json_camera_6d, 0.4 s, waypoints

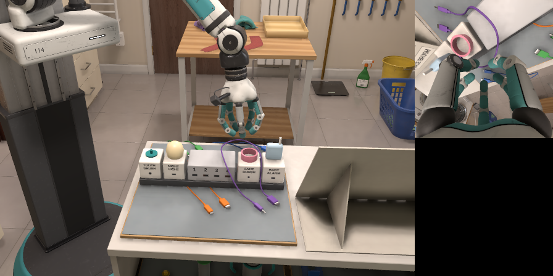R 99 -25 1116, 14 91 38, 8 -40 91, 39, tips 0 -28 146, 26 -9 147, 16 23 147, -16 23 147, -26 -9 147. Base. Camera 1560, 0 -85 -53
{"arm": {"position": [0.099, -0.025, 1.116], "rotation": [-0.988, 0.096, 0.124, 0.077, -0.397, 0.915], "gripper": 0.039, "thumb": [0.000, -0.028, 0.146], "index": [0.026, -0.009, 0.147], "middle": [0.016, 0.023, 0.147], "ring": [-0.016, 0.023, 0.147], "little": [-0.026, -0.009, 0.147]}, "base": [0.000, 0.000, 0.000]}

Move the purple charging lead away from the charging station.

{"arm": {"position": [0.096, -0.009, 1.139], "rotation": [-0.986, 0.105, 0.129, 0.078, -0.395, 0.916], "gripper": 0.040, "thumb": [0.000, -0.028, 0.146], "index": [0.027, -0.009, 0.147], "middle": [0.016, 0.023, 0.147], "ring": [-0.017, 0.023, 0.147], "little": [-0.027, -0.009, 0.147]}, "base": [0.000, 0.000, 0.000]}
